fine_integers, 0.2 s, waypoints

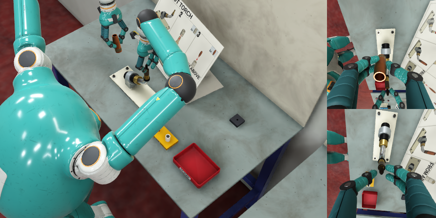R 447 74 1019, -1 1 -100, 97 26 -1, 18, tips 0 -18 146, 12 17 147, -12 17 146. L 414 242 1027, 0 -26 -97, 100 0 0, 13, tips 0 16 145, 12 -13 146, -12 -16 146. Base. Camera -132 -826 2233, 35 47 -81, 82 -57 2
44746,7366,101939,-19059,-24845,-14,1791,0,-1830,14555,1151,1682,14690,-1152,1661,14638,41370,24248,102650,20839,20829,-2729,1344,0,1627,14455,1152,-1256,14586,-1151,-1597,14617,0,0,0

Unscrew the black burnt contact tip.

44501,7312,102003,-23116,-21182,0,1790,0,-1823,14559,1151,1751,14704,-1151,1653,14663,41380,24262,102757,20832,20823,-2725,6,0,-1442,12681,1152,954,13561,-1151,1135,13295,8,2,0
